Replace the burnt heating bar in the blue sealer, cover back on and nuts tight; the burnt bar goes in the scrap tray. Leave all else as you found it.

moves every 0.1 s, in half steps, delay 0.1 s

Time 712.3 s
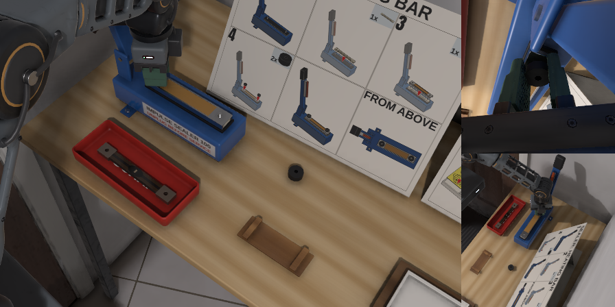C554 R470685421500600500515500599023e439602348

R500500498500610502500
R500500500500610502500
R500500500500610502500
R500500500500604500500
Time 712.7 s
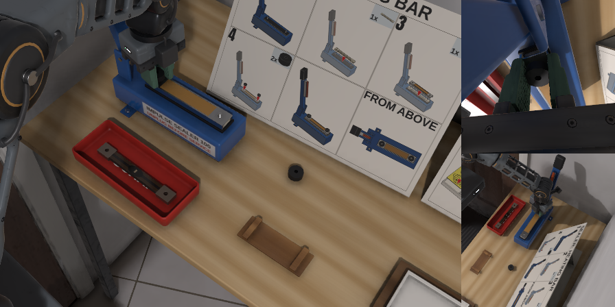C554 R470685421500600500581500558022e439602349

R500500498500566500500
R500500498500524500500
R500500498500504500500
hold
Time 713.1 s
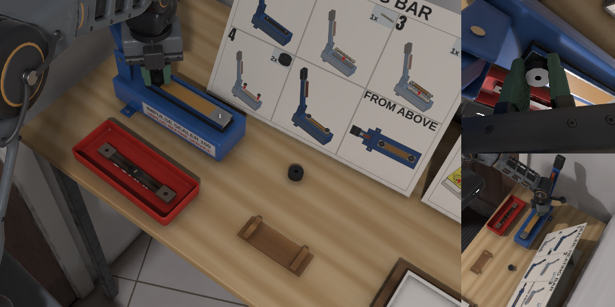C554 R470685421500600500599500513022e439602348

R500500498500500500515
R500500498500502500508
R500500498500496500500
R500498498500456500500
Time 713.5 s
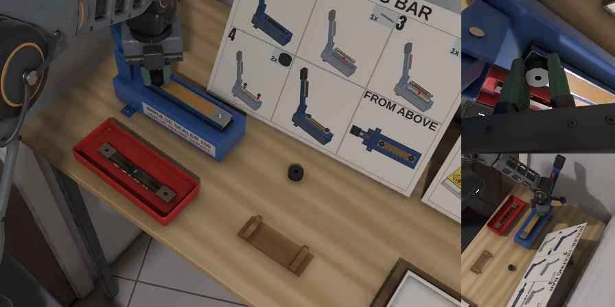C554 R470685421500600500599500511022e439602348

R500498498500414500500
R500498498500394500500
R500498500500388500500
R500500500500388500500
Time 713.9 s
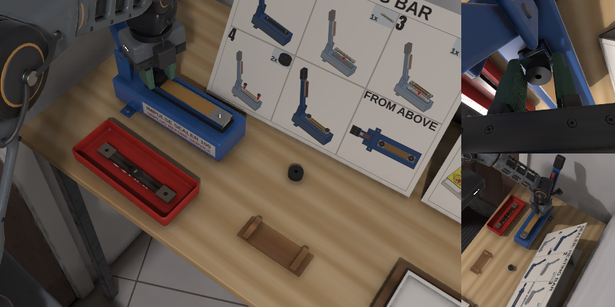C554 R470684420500600500576500565030e439601348

R500502500500390498500
R500500500500390498500
R500498500500398500488
R500500500500434500500
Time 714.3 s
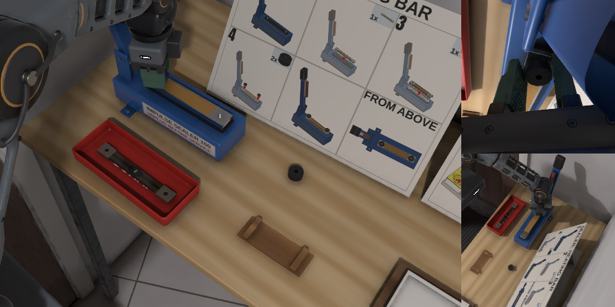C554 R470684421500600500505500600030e439602348

R500500500500478500500
R500500500500538500500
R500500500500584500500
R500500500500606500500
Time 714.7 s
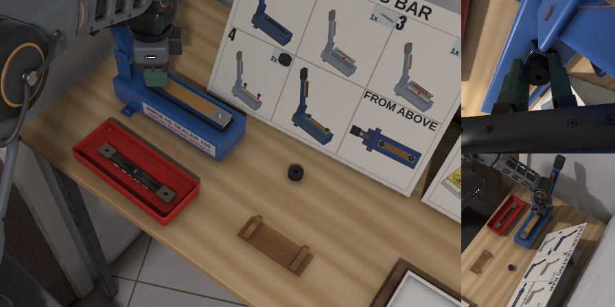C554 R469684421500600500506500600024e439602348

R500500498500610500500
R500500498500610502500
R500500498500610502500
R500500498500610502500
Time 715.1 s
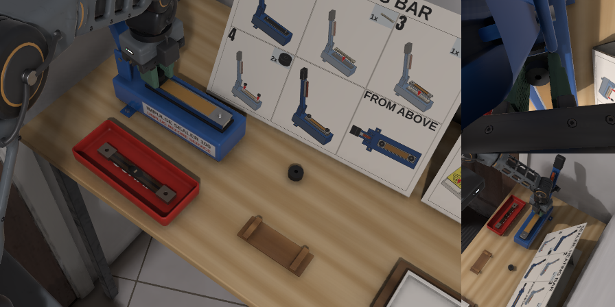C554 R470684421500600500575500566024e439601348

R500500498500602502514
R500500498500568500507
R500500498500522500500
R500500498500462500500
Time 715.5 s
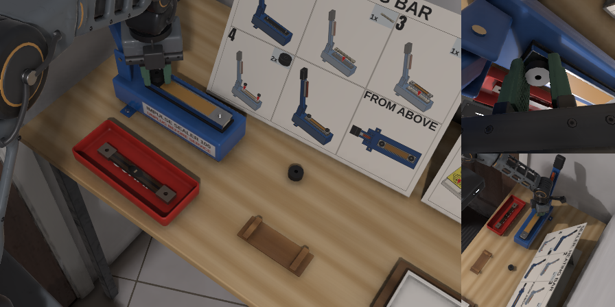C554 R470684421500600500599500512028e439601348

R500500500500416500500
R500500502500394500500
R500500500498390500500
R500500500498390500500
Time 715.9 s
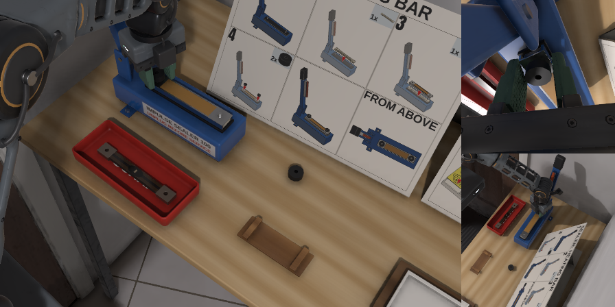C554 R470684421500600500575500566031e439601348

R500500500500390500500
R500500500500390500500
R500500500500398500488
R500500500500432500500
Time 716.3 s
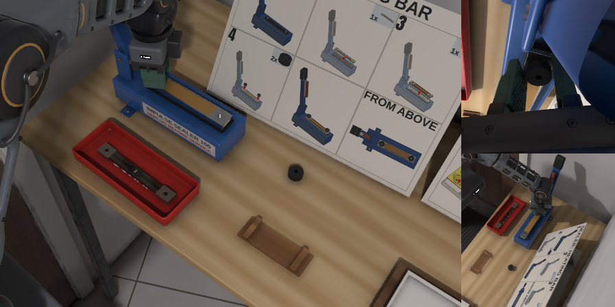C554 R470685420500600499506501600031e439602349

R500500500500478500500
R500500500500538500500
R500500498500584500500
R500500498500606500500
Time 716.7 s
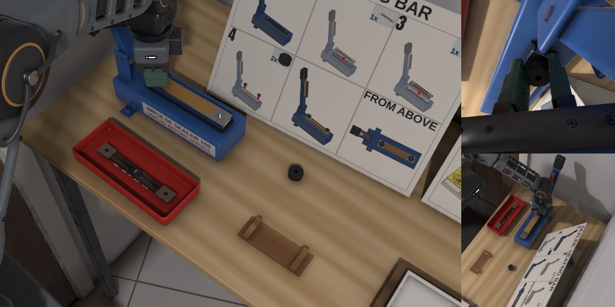C554 R470685421500600500505500600024e439602349

R500500498500610500494
R500500498500610500500
R500500498500610500500
R500500498500610500500
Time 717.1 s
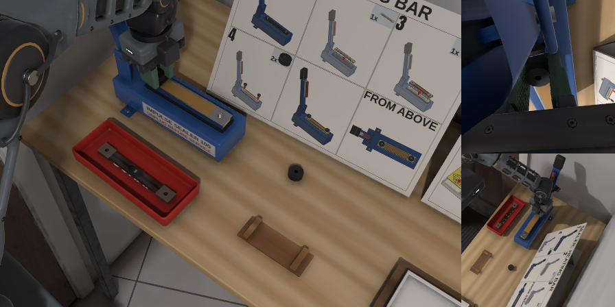C554 R470685421500600500575500566024e439602349

R500500498500604500500
R500500498500566500500
R500500498500526500500
hold
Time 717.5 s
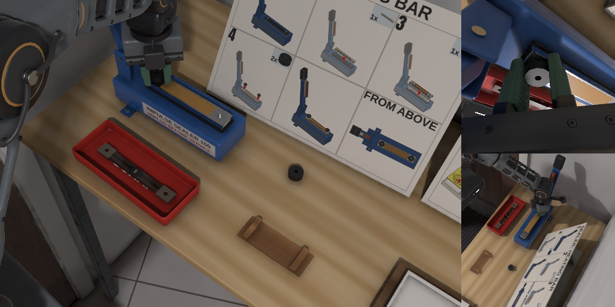C554 R470685421500600500599500513024e439602349

hold
R500500498500500500514
R500500498500496500507
R500500498500458500500
R500498498500416500500
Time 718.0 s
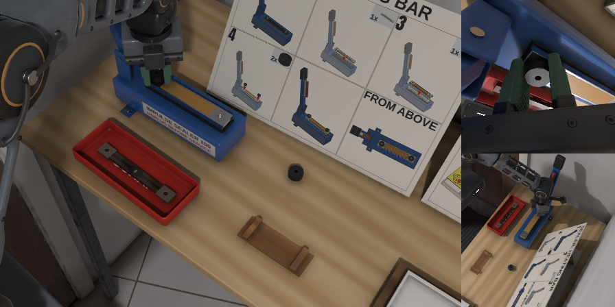C554 R470685421500600500599500515024e439602349

R500498498500392500500
R500500500500388500500
R500500500500390500500
R500500500500390500500
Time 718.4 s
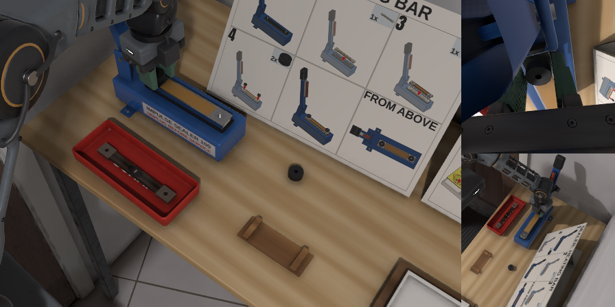C554 R470685420500600500561500579031e439602349

R500500500500390498500
R500500500500396498488
R500500500500432500500
R500500500500480500500
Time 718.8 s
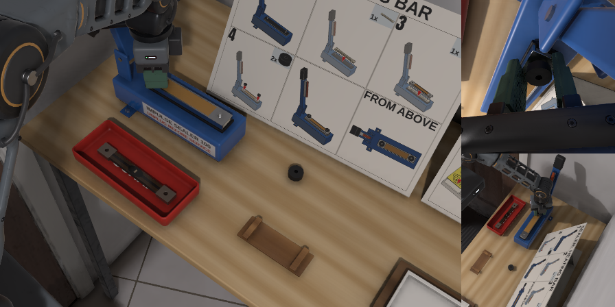C554 R470684420500600500490500599031e439602348

R500500500500538500500
R500500500500584500500
R500500500500606502500
R500500498500610502500
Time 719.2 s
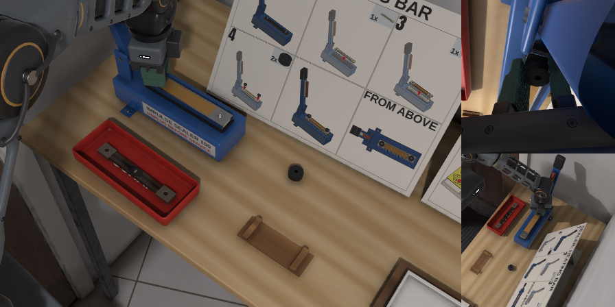C554 R469685421500600500525500597024e439602349

R500500498500610500500
R500500498500610500495
R500500498500610500500
R500500498500602500515
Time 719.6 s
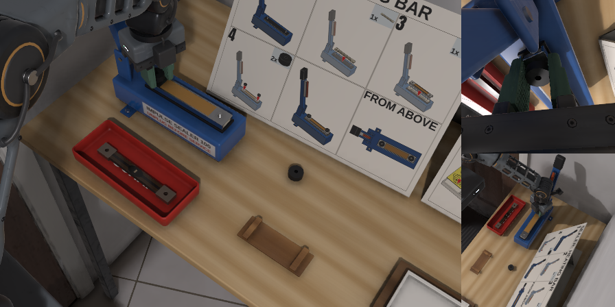C554 R469685421500600500587500549023e439602349

R500500498500568500507
R500500498500522500500
R500500498500462500500
R500500498500414500500
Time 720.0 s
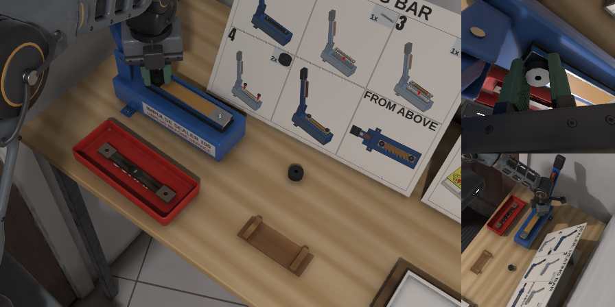C554 R470685421500600500599500515026e439602349

R500498500500394500500
R500500500500390500500
R500500500500390500500
R500500500500390500500
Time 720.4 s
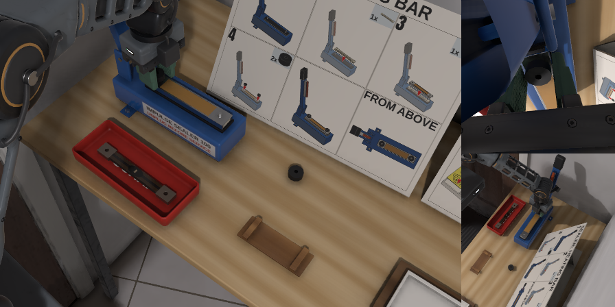C554 R470685420500600500561500579030e439602348

R500500500500390498500
R500500500500396498488
R500500500500432500500
R500500500500480500500
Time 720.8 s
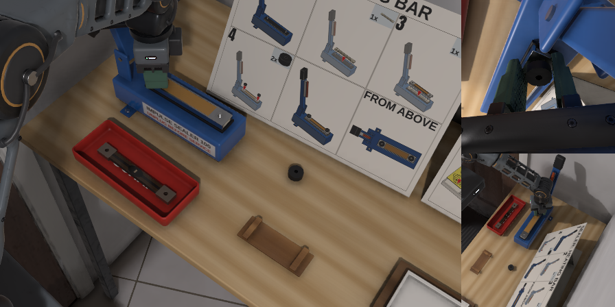C554 R470685420500600500490500599030e439602348

R500500500500538500500
R500500498500584500500
R500500498500606500500
R500500498500610502500
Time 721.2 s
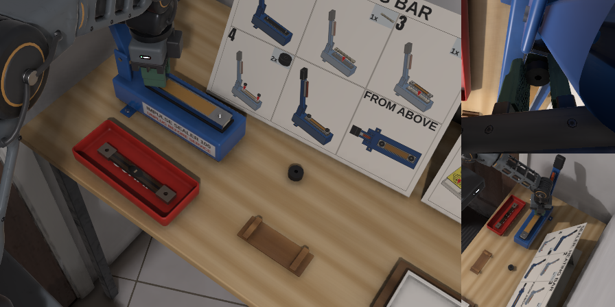C554 R470685421500600500524500597023e439602349

R500500500500610502500
R500500500500610500500
R500500500500610500500
R500500500500604500500
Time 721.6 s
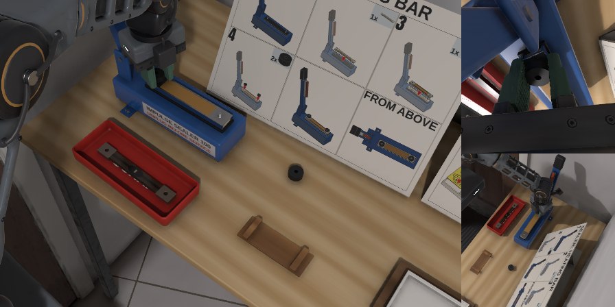C554 R470685421500600500587500550023e439602349

R500500500500566500500
R500500500500526500500
hold
hold
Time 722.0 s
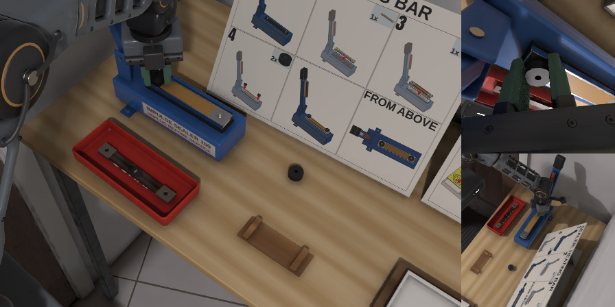C554 R470685421500600500599500512023e439602349

R500500498500500500514
R500500498500496500507
R500500498500458500500
R500500500500416500500
R500500500500394500500
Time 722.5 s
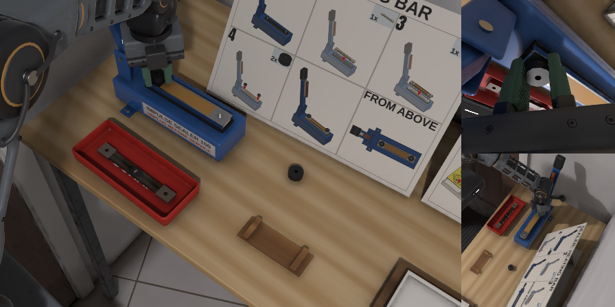C554 R470685421500600500595500531026e439602349

R500500500500390500500
R500498498500390500500
R500498500500390500500
R500500500500390500500
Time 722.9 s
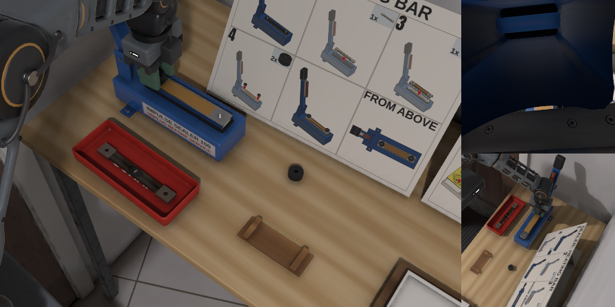C554 R470685420500600500544500590030e439602349

R500500500500396498488
R500500500500432498500
R500500500500478500500
R500500500500538502500
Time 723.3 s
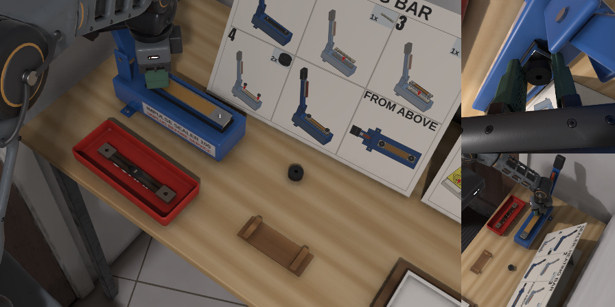C554 R469685421500600500486500599030e439602348

R500500500500584500500
R500500498500606500500
R500500498500610500500
R500500498500610500500
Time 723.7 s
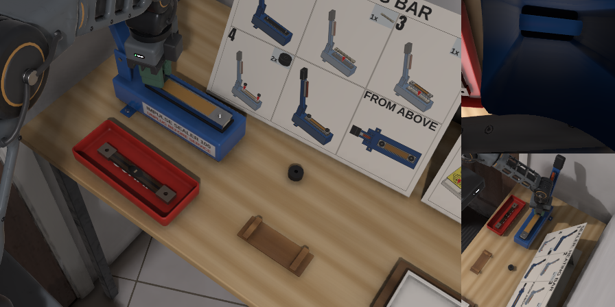C554 R469685421500600500543500590023e439602349

R500500498500610500500
R500500498502610500500
R500500498502604500514
R500500498500568500508
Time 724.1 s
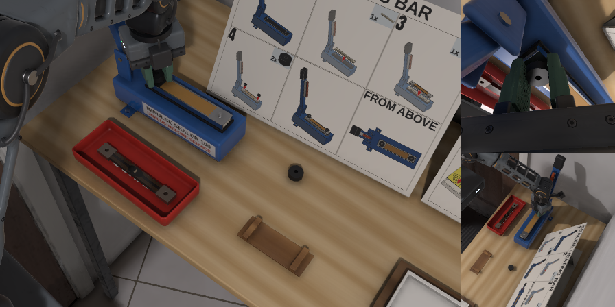C554 R469685421500600500595500532022e439602349

R500500498500522500500
R500500498500462500500
R500500498500416500500
R500500500500392500500
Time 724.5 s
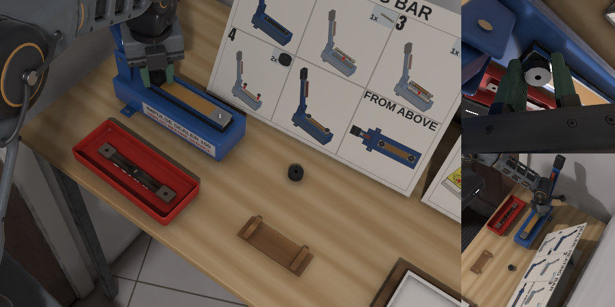C554 R470685420500600500595500531030e439602348

R500500500500390500500
R500500500500390500500
R500498500500390498500
R500500500500390498500
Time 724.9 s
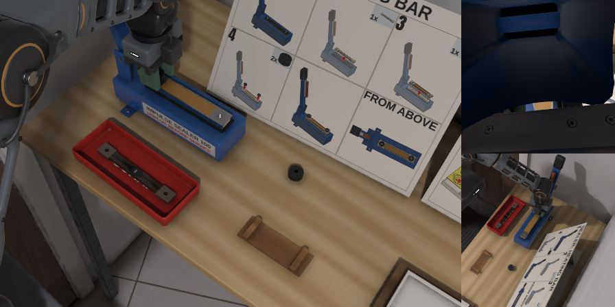C554 R470685420499600500544500590030e439602348

R500500500500396500488
R500500500498432500500
R500500500500480500500
R498500500500538500500
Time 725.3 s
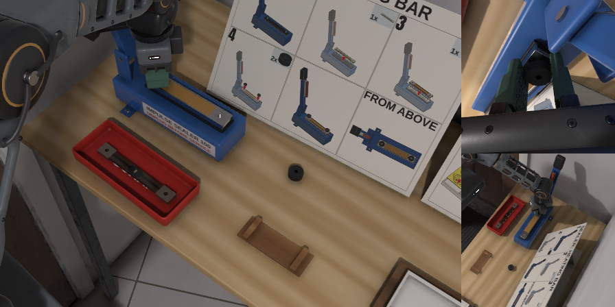C554 R470685421500600500486500599024e439602349

R500500498500584500500
R500500498500606500500
R500500498500612500500
R500500500500612500500
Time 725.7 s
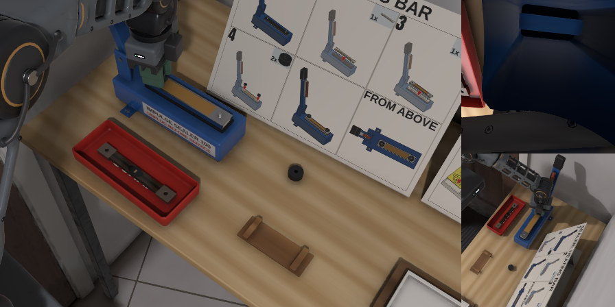C554 R470685421500600500543500590022e439602349

R500500500500610500500
R500500500502610500500
R500500500502602500500
R500500500500566502500
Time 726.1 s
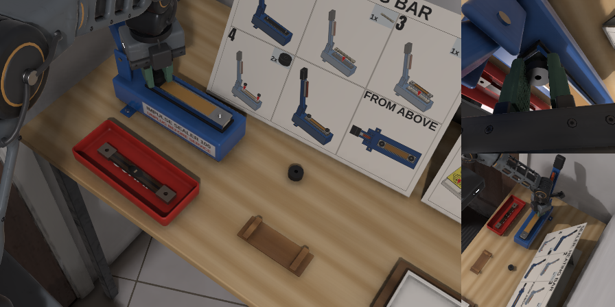C554 R470685421500600500595500532022e439602349

R500500500500526502500
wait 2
R500500500500502500514
R500500500500496500508
R500500500500458500500
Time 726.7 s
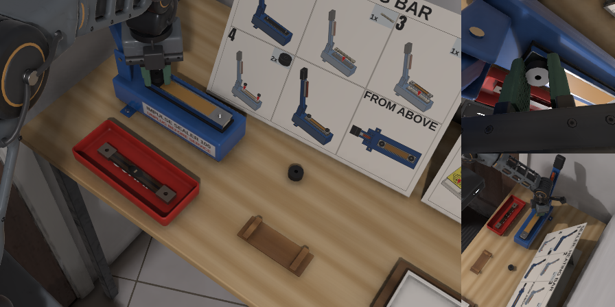C554 R470685421500600500599500512022e439602349

R500500498500414500500
R500500498500390500500
R500500500500386500500
R500500500500386500500
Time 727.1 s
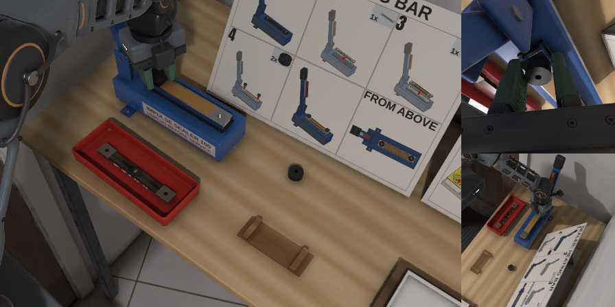C554 R470685420500600500581500559030e439602349

R500500500500392498482
R500500500500430498500
R498500500500470500500
hold
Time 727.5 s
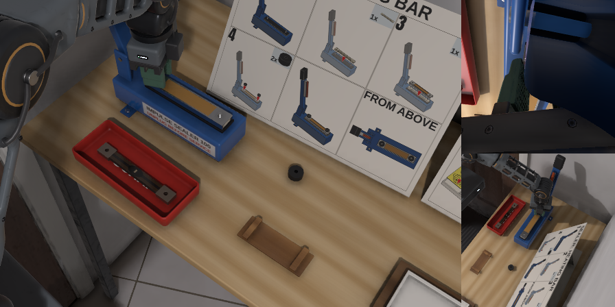C554 R470685421500600500523500597024e439602349

hold
R498500500500524500500
R498500500500546500500
R498500500500556502500
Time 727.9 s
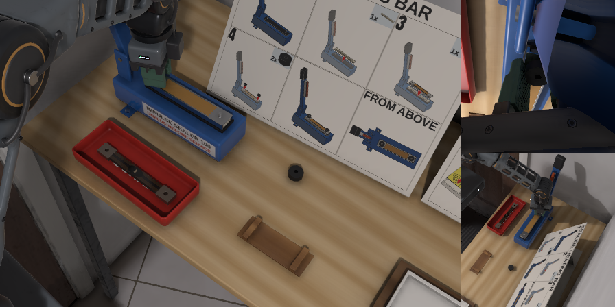C554 R470685421500600500525500597023e439602349

R498500500500558502500
R500500500500560500500
R500500498500560500500
R500500498500560500500
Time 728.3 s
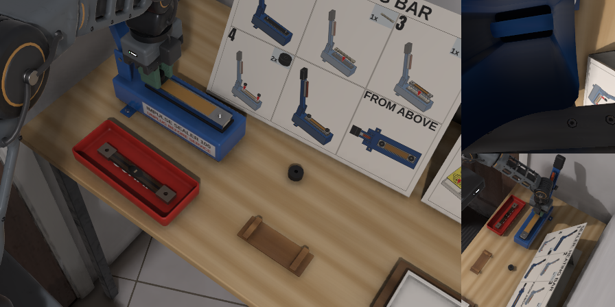C554 R469685421500600500561500579022e439602349

R500500498500558500500
R500500498500558500500
R500500498500558500500
R500500500500544500500
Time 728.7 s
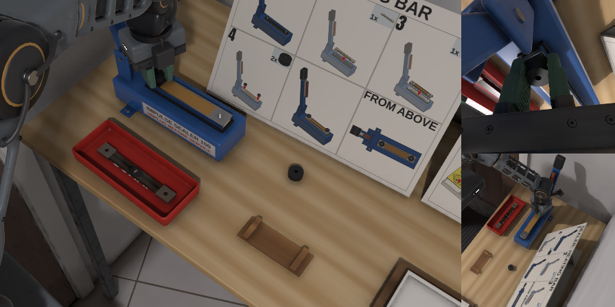C554 R470685421500600500588500548022e439602349

R500500500500530500500
R500500500500498500500
hold
hold
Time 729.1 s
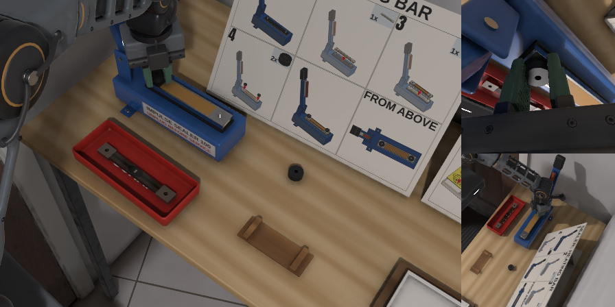C554 R470685421500600500595500531022e439602349

hold
R500500500500496500500
R500500500500496500516
hold
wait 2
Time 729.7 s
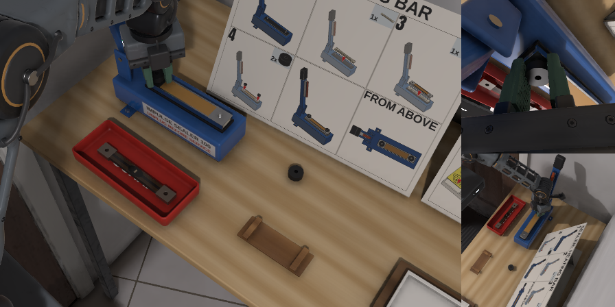C554 R470685421500600500594500533025e439602349

hold
hold
hold
hold
R500482500
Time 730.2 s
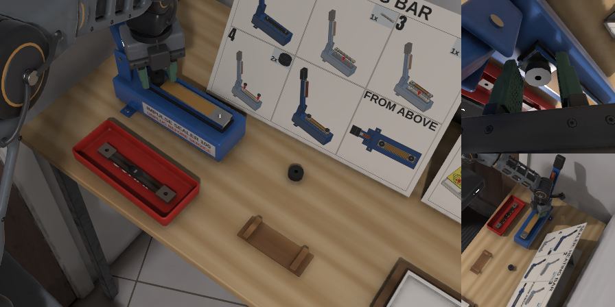C554 R470685421500600500594500534038e439602349

R505466497
R529462482500494500500
R555472466500488500500
R575484452500484500500
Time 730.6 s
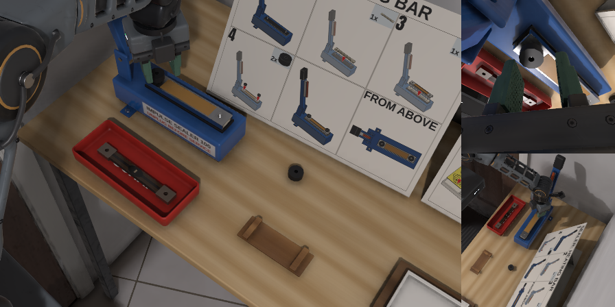C554 R473679418500600500593500537038e439600347

R585494444500480500500
R590500443500478500500
R592504444500476500500
R590508443500476498500
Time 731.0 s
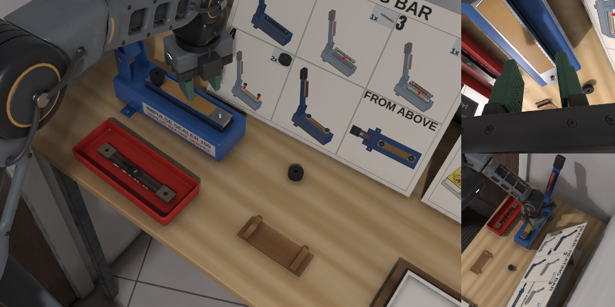C554 R491678407499600500587500550038e445599341

R590512443499478498500
R590516443498478500500
R590522443500478500500
R587528445500478498500
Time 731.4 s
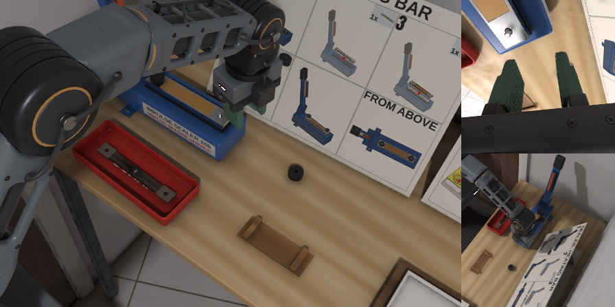C554 R510680395499600500577501564038e453601338

R584534448500478498500
R572542455500476500500
R558546462500478500500
R537542476499484498500
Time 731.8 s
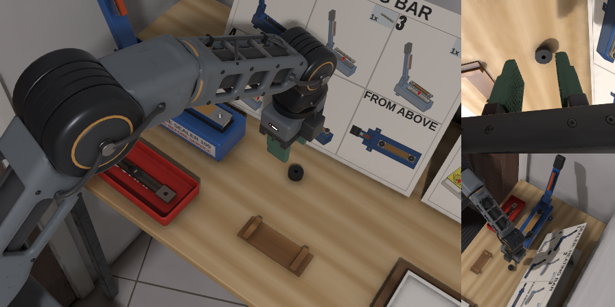C554 R527688384499600500565500576038e463606336

R519536488499490498500
R505522497
hold
hold
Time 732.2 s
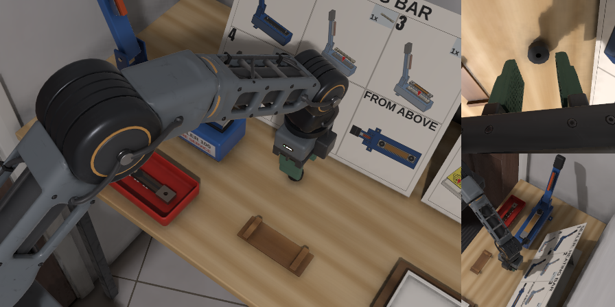C554 R530695382500600500560500580038e467610336

hold
R500514500
R500528500
R500534500
